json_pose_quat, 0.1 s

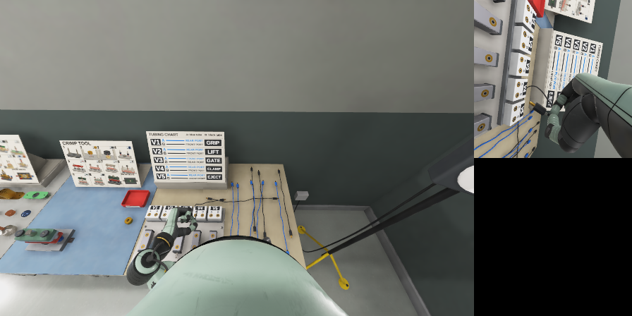R 370 179 207, 42 -68 -60, 84 54 -3, 0, tips 22 47 130, 25 62 130, 8 54 76, -13 52 67. Base. Head 0 49. Camera 108 0 903, 66 0 -75, 0 -100 0
{"arm": {"position": [0.370, 0.179, 0.207], "rotation": [0.386, 0.421, 0.789, -0.225], "gripper": 0.000, "thumb": [0.022, 0.047, 0.130], "index": [0.025, 0.062, 0.130], "middle": [0.008, 0.054, 0.076], "ring": [-0.013, 0.052, 0.067]}, "base": [0.000, 0.000, 0.000], "head": [0.001, 0.851]}

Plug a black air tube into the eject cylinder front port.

{"arm": {"position": [0.341, 0.187, 0.176], "rotation": [0.429, 0.387, 0.782, -0.233], "thumb": [0.027, 0.071, 0.113], "index": [0.030, 0.041, 0.115], "ring": [-0.013, 0.051, 0.067]}}
